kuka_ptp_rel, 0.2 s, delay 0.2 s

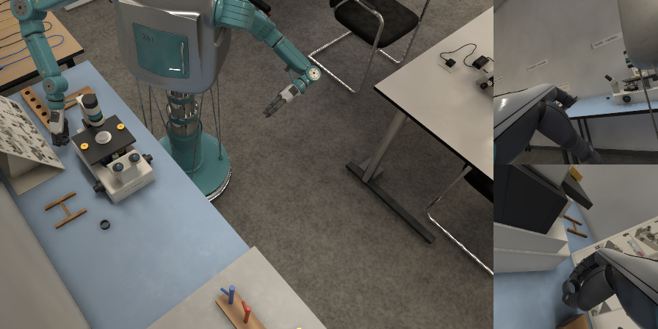R joints 33 66 -81 100 5 -29 74, 373 -347 48, -1 -2 -100, 99 17 -1, 27, tips 15 26 124, 21 67 125, 4 68 125. L joints -46 4 59 82 123 -94 -88, 45 399 150, 46 -58 -67, -83 -1 -55, 96, tips 15 12 123, 21 -106 124, 4 -106 125. Torso joints 422. Base. Camera 1173 556 1471, -54 -11 -84, -28 96 6

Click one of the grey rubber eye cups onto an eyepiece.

R: PTP_REL {A1 12.73, A2 -1.30, A3 -6.03, A4 -1.51, A5 17.38, A6 -3.32, A7 -14.80}
R: GRIP(12.3)
R: SET_middle({middle_x -0.2, middle_y -0.9, middle_z -0.8})
L: PTP_REL {A1 0.13, A2 0.08, A3 -0.08, A4 -0.37, A5 -0.10, A6 -0.05, A7 -0.23}
SET_torso({t1 1.5})
